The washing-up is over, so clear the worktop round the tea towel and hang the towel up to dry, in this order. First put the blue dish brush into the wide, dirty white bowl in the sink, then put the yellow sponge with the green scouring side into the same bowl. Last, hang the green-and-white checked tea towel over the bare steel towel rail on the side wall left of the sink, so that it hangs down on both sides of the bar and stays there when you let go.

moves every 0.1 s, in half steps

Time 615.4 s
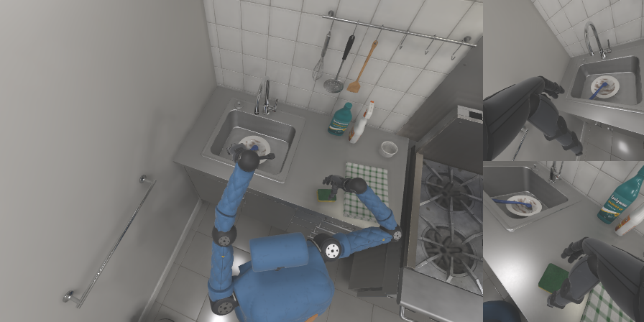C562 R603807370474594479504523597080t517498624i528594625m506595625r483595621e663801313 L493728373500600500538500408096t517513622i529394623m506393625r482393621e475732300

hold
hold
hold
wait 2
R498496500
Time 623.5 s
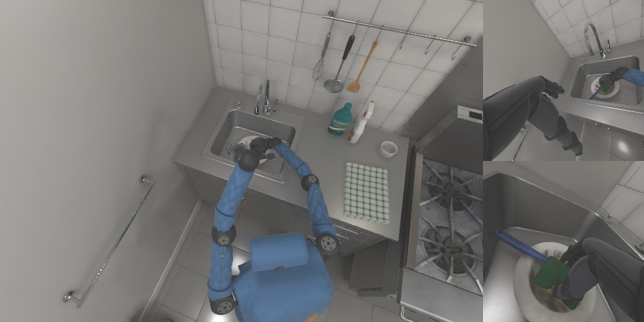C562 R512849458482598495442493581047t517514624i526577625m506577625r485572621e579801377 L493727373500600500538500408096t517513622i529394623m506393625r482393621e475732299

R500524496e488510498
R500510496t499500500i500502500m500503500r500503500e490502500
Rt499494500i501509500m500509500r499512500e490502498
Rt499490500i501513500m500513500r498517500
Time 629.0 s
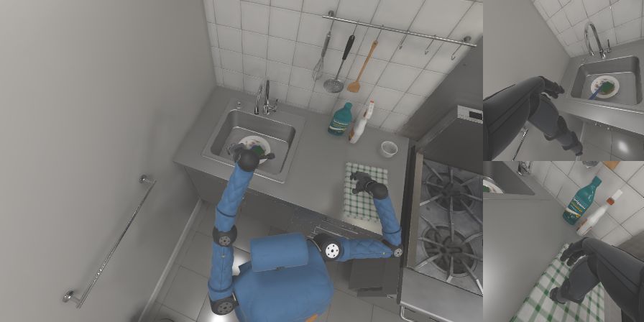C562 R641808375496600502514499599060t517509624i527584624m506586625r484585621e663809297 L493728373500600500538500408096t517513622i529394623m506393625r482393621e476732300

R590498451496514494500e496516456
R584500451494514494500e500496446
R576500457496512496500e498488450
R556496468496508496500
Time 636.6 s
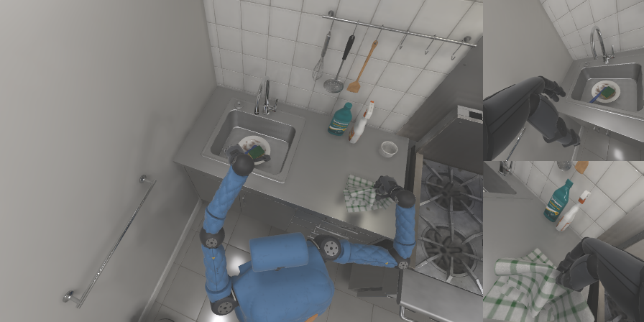C562 R657791366498599510517490598001t516536624i524552625m506553626r487548621e664802285 L490727372506600507542504409080t517501624i528405625m506404625r483404621e462731298

R458410506530480504500 L480490486510494486500t500499500i500501500
R460408508530480504500 L480492488512494488500t500494500i500502500
R458408508530480504500 L480492488512494488500t500488500i500506500m500503500
R454410508530480504500i498478490e502490552 L480492488510494488500t499500500i500499500m500501500
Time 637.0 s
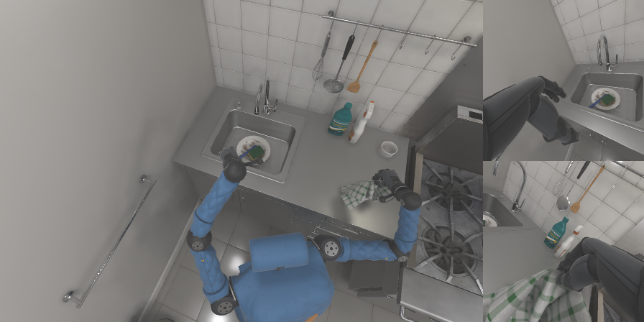C562 R648772369493595531503469595001t516536624i524553625m506553626r487548621e665800293 L486725370515598516547507412070t517494624i528409625m506407625r483407621e451731296

R450410506528480506500e500488558 L480492486510494488500t500505500i500498500
R446412506528480506500e497478564 L480492488512494488500m500499500
R438418507526480506500 L480492488512494488500
R430420507522482508500 L480492488510494488500
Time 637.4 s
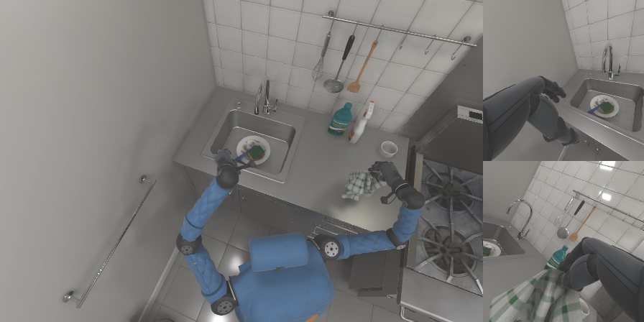C562 R636753372483586548491450586000t516536624i524553626m506553626r487548621e664796306 L483724369523594524552510415075t517499624i528407625m506407625r483407621e442732293

R424426505520482508500 L482490488510494486500
R420432505518484508500 L482490488510494486500
R416436503514484508500m500487493 L484492488510494488500
R412442503512484510500 L484492488510492488500
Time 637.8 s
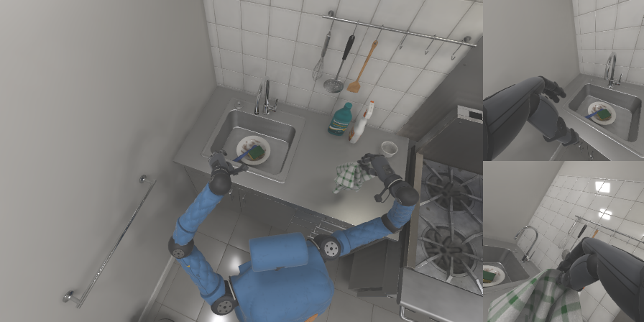C562 R619738373472578556484439577000t516536624i524553626m506553626r487548621e660789323 L479722367531589533557510418075t517499624i528407625m506407625r483407621e435734290

R408446503510486510500e463466572 L486490490510492488500
R404450501508488510500 L488488490510492488500
R402450499508488510500 L488490490510494488500
R404452501508486510500 L490492490510494486500
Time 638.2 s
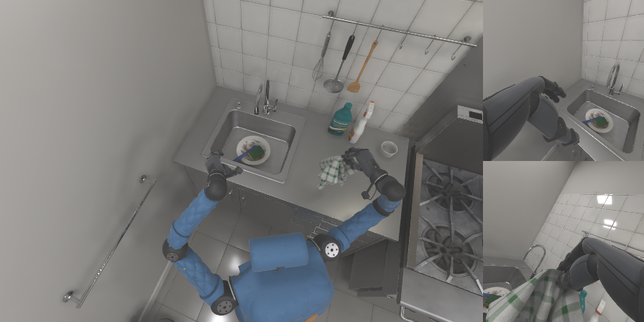C562 R598727375461572557481433571000t516536624i524553626m506553626r487548621e651780339 L477720366537584541562511422075t517499624i528407625m506407625r483407621e430735288

R404454503508488510500 L490490490508492486500
R404456501506488510500 L494488490508492488500
R404458501506488508500 L494488492508492488500
R404462503506490508500e446468540 L494488492508492486500
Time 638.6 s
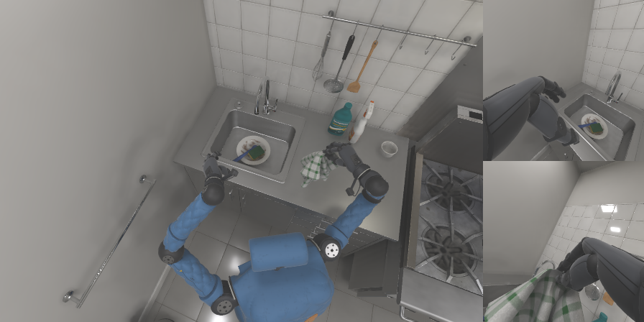C562 R577718376451566556479428566000t516536624i524553626m506553626r487548621e639771351 L476718365542577548568509427075t517499624i528407625m506407625r483407621e427736286

R404470503504492506500e446468534 L496488492508492486500
R406474503502492504500e442468532 L496488492508492488500
R406478505500492504500e440470531 L498488492508492488500
R406480505500494502500 L498488492508490486500
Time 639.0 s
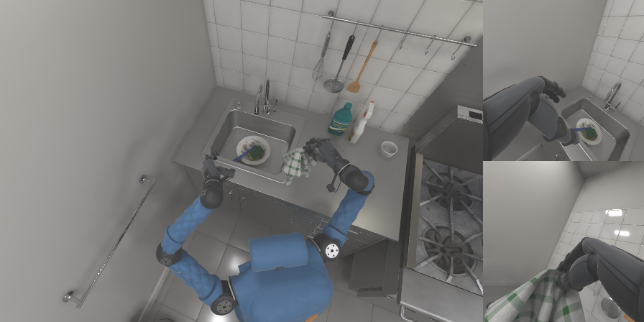C562 R556713378445564554478427565000t517536624i524553626m506553626r487548621e627764358 L475716365546569555573506432075t517499624i528407625m506407625r483407621e425736285

R408486505500496502500 L498488492508490486500
R410490505498496500500 L498488492508492488500
R414494507496496498500 L498488494508492488500
R414496507496498498500 L500488494508494488500
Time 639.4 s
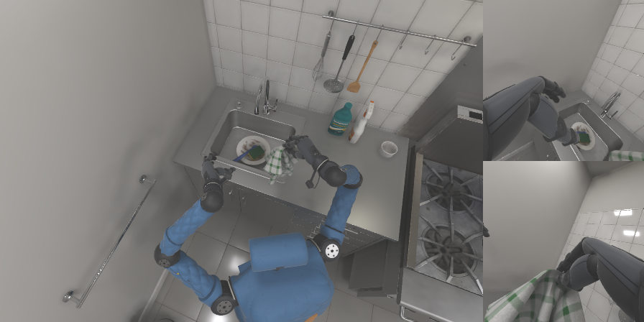C562 R536711380444565551476428565000t517536624i524553626m506553626r487548621e613758363 L475713364549561562578502437075t517499624i528407625m506407625r483407621e423737283

R414498507496498498500 L500492494506496492500
R414500507496498498500 L500494496502496494500
R416500507496498498500e442484504
R416500507496498498500e440482501
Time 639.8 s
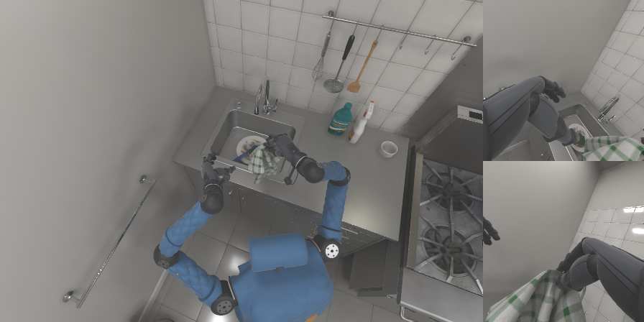C562 R517712382444568547473431568000t517536624i524553626m506553626r487548621e599753364 L475712364550557565580500439075t517499624i528407625m506407625r483407621e423737283

R418498507496498498500e430488503
R418498505496498498500e424492503
R426500505496498498500e434496501
R440500505496498498500e450494496
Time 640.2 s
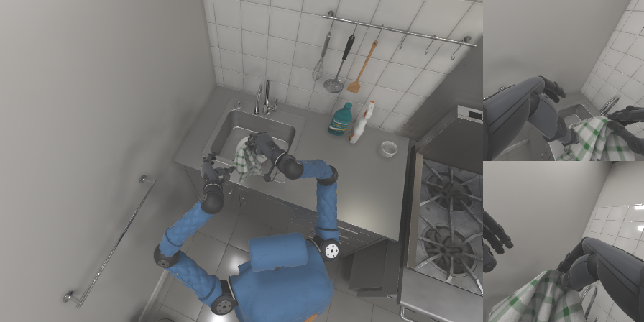C562 R499712384445571544471435570000t517536624i524553626m506553626r487548621e584750364 L475712364550557565579500439075t517499624i528407625m506407625r483407621e423737283

R460500502
R476498500
hold
hold
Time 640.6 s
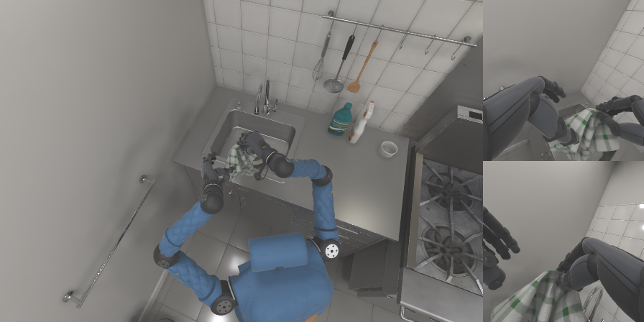C562 R493713385446572543470436571000t516536624i524553626m506553626r487548621e579749363 L475712364550557565579500439075t517499624i528407625m506407625r483407621e423737283

R502496496
hold
hold
hold
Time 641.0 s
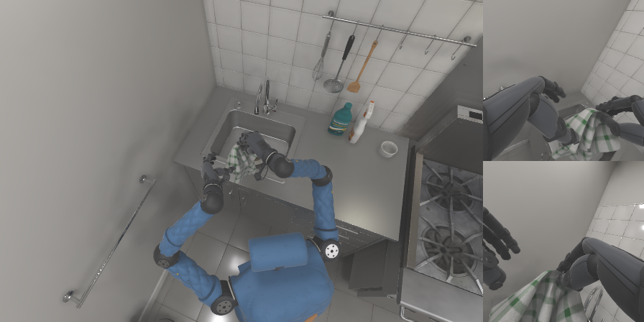C562 R493712384446572543470436571000t516536624i524553626m506553626r487548621e579749363 L475712364550557565579500439075t517499624i528407625m506407625r483407621e423737283

R502498498 L502496496
R504498498 L502496494
hold
hold
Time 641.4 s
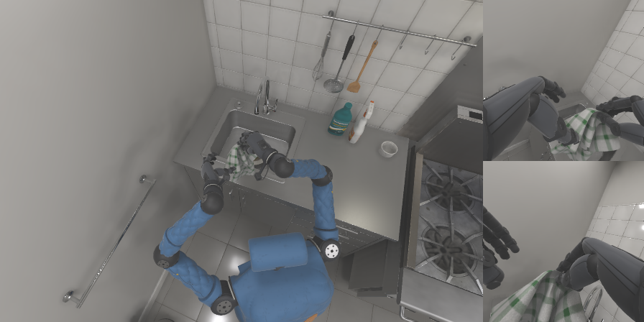C562 R493712385445572543470436571000t516536624i524553626m506553626r487548621e579750364 L475712363550557565579500439075t517499624i528407625m506407625r483407621e423737283

hold
hold
hold
hold
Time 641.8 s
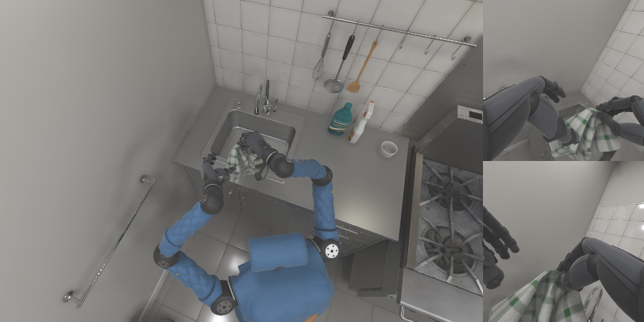C562 R493713385445572543470436571000t516536624i524553626m506553626r487548621e579750364 L475712363550557565579500439075t517499624i528407625m506407625r483407621e423737283

hold
hold
hold
hold
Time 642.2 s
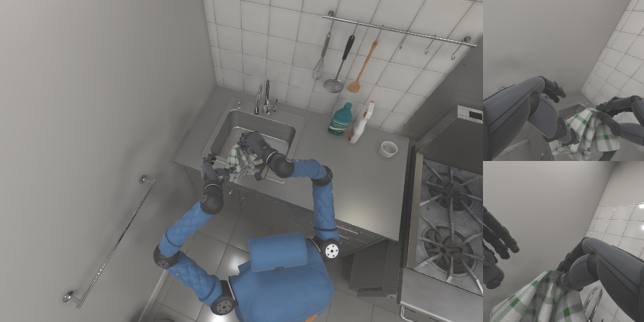C562 R493713385445572543470436571000t516536624i524553626m506553626r487548621e579750364 L475712363550557565579500439075t517499624i528407625m506407625r483407621e423737283

hold
hold
hold
hold
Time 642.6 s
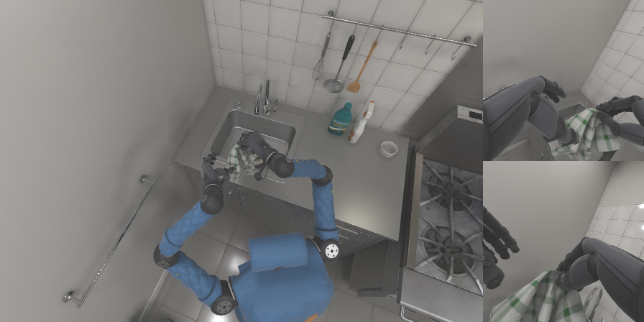C562 R493713385445572543470436571000t516536624i524553626m506553626r487548621e579750364 L475712363550557565579500439075t517499624i528407625m506407625r483407621e423737283

hold
hold
Lt500502500i500499500m500501500
L496506494502502500500t500497500i500504500m500505500r500505500
L490518490
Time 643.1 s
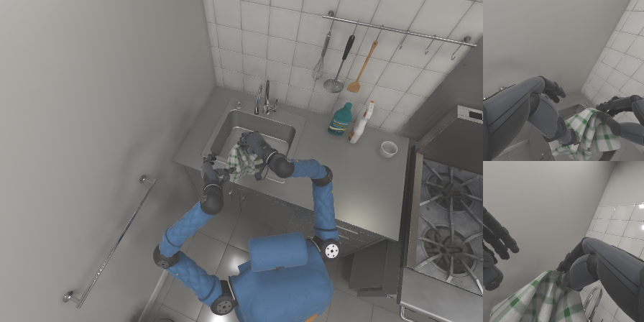C562 R493712385445572543470436571000t516536624i524553626m506553626r487548621e579750364 L475713363550557565579500439076t517500624i528407625m506408625r483407621e422737283

L476536484502506498500t500497500m500505500r500505500
L466552478502510498500t500497500i500503500m500502500r500503500
L458568474502512498500
L460578474504512496500t500497500
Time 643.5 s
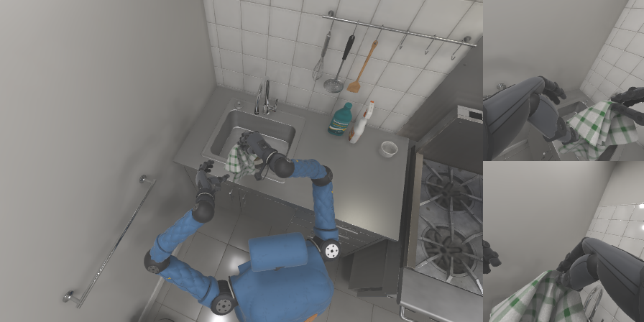C562 R493713385445572543470436571000t516536624i524553626m506553626r487548621e579750364 L468724359555555563575500434067t517495624i527412625m506413625r484413621e410747278

L466586480504514496500t500499500m500501500
L478588488504514496500t500492500i500504500m500503500
L492590500502514496500t500501500i500499500m500501500
L504592510502512496500t500494500i500503500m500502500
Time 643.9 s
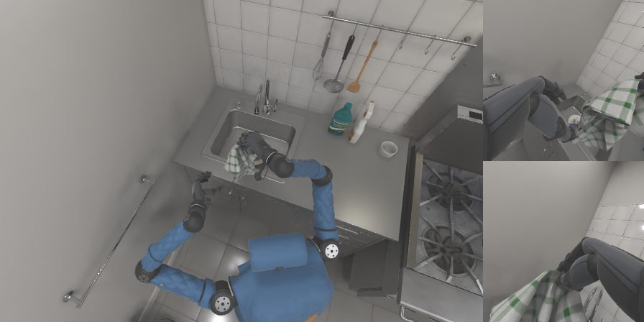C562 R493712384446572543470436571000t516536624i524553626m506553626r487548621e579750364 L463744357563551559568500427060t517491624i527414625m506415625r484413621e398763272

L514592518504512496500t500503500i500499500m500498500e476556492
L520588522504510496500e486544500
L528578524502510498500
L534568528502508498500
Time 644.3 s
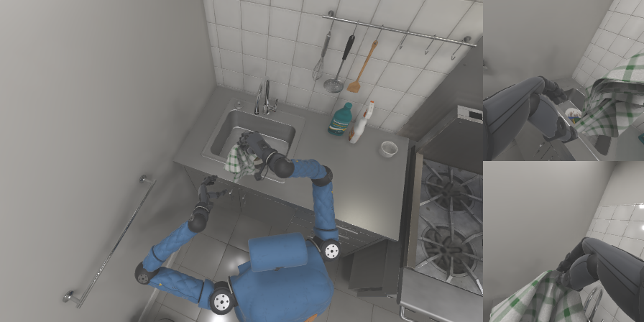C562 R493712384446572543470436571000t516536624i524553626m506553626r487548621e579749364 L467763362569548555562500422063t517493624i527414625m506413625r484413621e394773272

L542556532502506498500
L546542534
L548528532500502500500
L546518532
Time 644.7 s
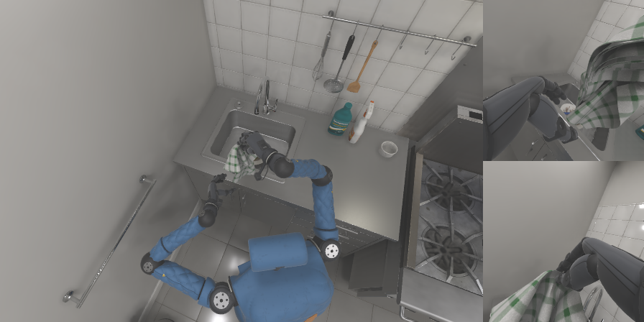C562 R493713385446572543470436571000t516536624i524553626m506553626r487548621e579749364 L476773369571547553560500420064t517493624i527414625m506413625r484413621e397777282

L546514532
L546514532
L546512530
L542510528i500501500m500503500r500503500e530498544
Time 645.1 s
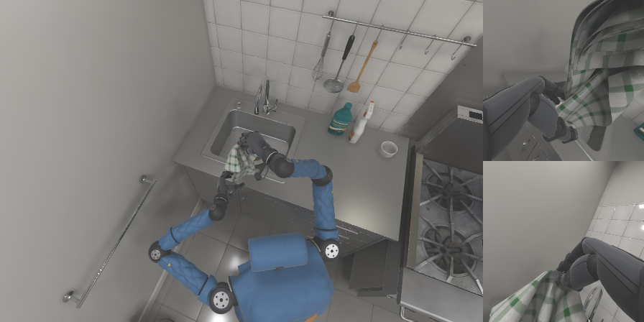C562 R493713385446572543470436571000t516536624i524553626m506553626r487548621e579749364 L486777376571547553560500420064t517493624i527414625m506413625r484413621e403778293

L534508522t500498500i500504500m500505500r500505500e524500534
L524504514m500505500e518502524
L512502506i500504500m500505500r500505500e512502514
L504498500t500497500i500504500m500505500r500505500e500502502
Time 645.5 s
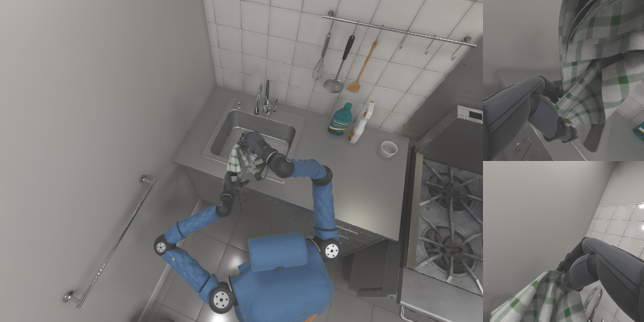C562 R493712384445572543470436571000t516536624i524553626m506553626r487548621e579749363 L491779380571547553560500420058t517492624i527417625m506418625r484418621e407777298

Li500504500m500505500r500505500
Li500505500m500505500r500505500
Lt500497500i500505500m500505500r500505500
Li499506500m500505500r500505500
